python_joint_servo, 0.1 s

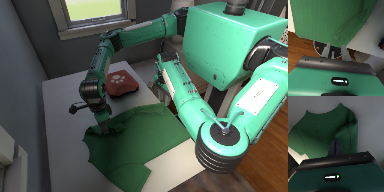R joints 78 21 -85 83 84 -79 60, 642 -25 38, 0 19 -98, 0 -98 -19, 4. L joints 84 16 -91 127 84 -91 115, 350 -9 89, -1 1 -100, 8 -100 -1, 36. Torso joints 534. Base. Camera 711 434 628, -37 -64 -67, -87 50 0
right.servo_j([1.361, 0.373, -1.489, 1.444, 1.465, -1.386, 1.053])
right.gripper.move(0.004)
left.servo_j([1.473, 0.284, -1.597, 2.213, 1.468, -1.590, 2.013])
left.gripper.move(0.036)
torso.move(0.534)
base.move(0.000, 0.000, 0.000)

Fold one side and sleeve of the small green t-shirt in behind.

right.gripper.move(0.005)
left.servo_j([1.440, 0.292, -1.630, 2.206, 1.414, -1.572, 2.034])
